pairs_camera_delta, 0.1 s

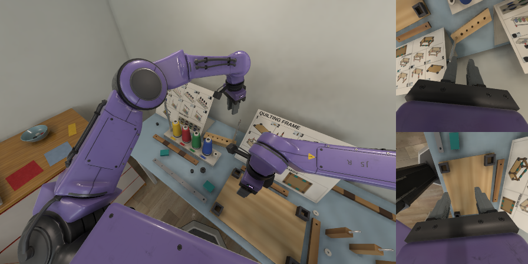R 162 179 450, 0 64 76, 55 -64 54, 58. L 162 -107 618, 16 59 80, -40 -70 59, 26. Base. Camera 1491, 0 -64 -76

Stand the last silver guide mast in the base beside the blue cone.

R: position x=+0 y=+0 z=+0 rotation rx=+0.0 ry=+0.0 rz=+0.0 | L: position x=+43 y=+15 z=-2 rotation rx=+0.5 ry=-1.3 rz=-1.5 grip=+4 | base forward=+0 left=+0 turn_left=+0.0
